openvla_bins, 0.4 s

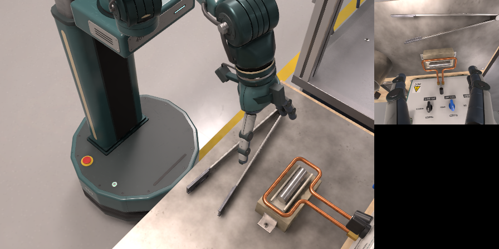R 136 15 712, 24 72 65, 68 -60 41, 106, tips 0 -64 122, 10 63 123, -10 63 123. Camera 753, 0 -59 -81

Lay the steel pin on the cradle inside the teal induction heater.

125 125 127 128 128 128 255 128 128 128 128 128 128 128 128 128
